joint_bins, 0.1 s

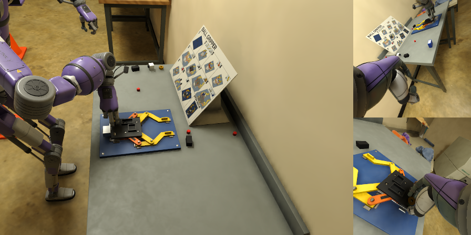R joints 74 52 -74 111 43 -116 141, 424 -300 894, 0 0 -100, 2 -100 0, 27, tips 10 25 124, 25 66 125, 6 69 126, -10 44 55. L joints 111 102 -110 129 94 -41 -26, 326 311 957, -1 0 -100, -70 72 1, 17, tips 17 -25 107, 17 -69 108, 6 -44 74, -10 -40 66. Torso joints 475. Base. Camera 454 -982 1575, 23 68 -70, 97 -22 10

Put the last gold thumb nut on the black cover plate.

140 129 116 131 134 130 129 76 130 128 128 128 129 128 128 128 128 128 127 130 128 128 128 128 128 128 128 45 128 128 128 128 128 128 128 128 128 128 128 128 128 128 128 128
